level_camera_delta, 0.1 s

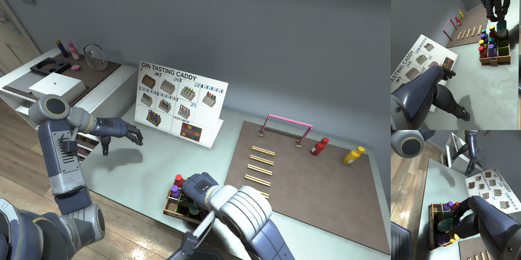R -3 536 172, -2 100 3, -63 -3 77, 15, tips 15 30 125, 24 59 126, 6 61 125, -10 43 56, -22 42 51. L -249 527 352, 0 100 0, -92 0 -39, 96, tips 15 12 123, 21 -106 124, 4 -106 125, -13 -107 122, -28 -104 102. Base. Camera 710, 0 78 63, 100 0 0

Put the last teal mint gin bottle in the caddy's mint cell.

R500501500500500499486t500512497i499497499m500492497r500500500l500500500 L500500500 B500500500
